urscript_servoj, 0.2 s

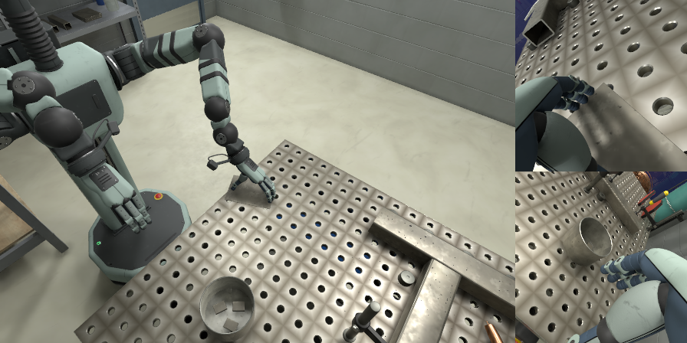R joints 147 21 52 100 57 -14 -13, 537 -118 203, 0 0 -100, 100 0 0, 81, tips 13 -10 103, 18 89 104, 3 90 105, -11 90 102. L joints 116 31 48 94 41 15 -7, 618 179 6, 10 -22 -97, -96 -29 -3, 81, tips 13 21 97, 18 -100 97, 3 -101 99, -11 -101 96. Torso joints 674. Camera 944 -214 716, -40 51 -76, 78 63 2
servoj([2.5729, 0.3615, 0.9140, 1.7495, 1.0011, -0.2361, -0.2252]) # right
rq_move(0) # right
set_thumb([0.013, -0.010, 0.103]) # right
set_index([0.018, 0.089, 0.104]) # right
set_middle([0.003, 0.090, 0.105]) # right
set_ring([-0.011, 0.090, 0.102]) # right
servoj([2.0326, 0.5377, 0.8397, 1.6380, 0.7190, 0.2643, -0.1289]) # left
rq_move(0) # left
set_thumb([0.013, 0.021, 0.097]) # left
set_index([0.018, -0.100, 0.097]) # left
set_middle([0.003, -0.101, 0.099]) # left
set_ring([-0.011, -0.101, 0.096]) # left
set_torso([0.674])

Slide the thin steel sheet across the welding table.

servoj([2.5725, 0.3613, 0.9137, 1.7482, 1.0009, -0.2366, -0.2260]) # right
servoj([2.0284, 0.5364, 0.8397, 1.6374, 0.7184, 0.2575, -0.1283]) # left
set_index([0.017, -0.100, 0.098]) # left
set_middle([0.003, -0.097, 0.100]) # left
